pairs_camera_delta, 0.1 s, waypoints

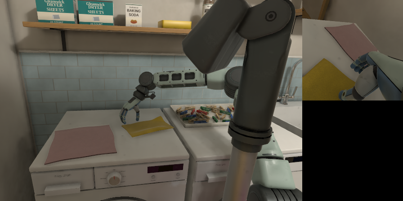R -102 100 943, 0 96 29, -88 14 -46, 55, tips 13 5 104, 18 73 105, 3 73 105, -11 74 102, -23 76 91. Camera 1294, 3 -95 -31

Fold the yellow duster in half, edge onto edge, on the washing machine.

position x=+24 y=-14 z=+15 rotation rx=-0.3 ry=+1.1 rz=+0.2 grip=+1 thumb thumb_x=+0 thumb_y=+0 thumb_z=+0 index index_x=+0 index_y=+0 index_z=+0 middle middle_x=+0 middle_y=+0 middle_z=+0 ring ring_x=+0 ring_y=+0 ring_z=+0 little little_x=+0 little_y=+0 little_z=+0
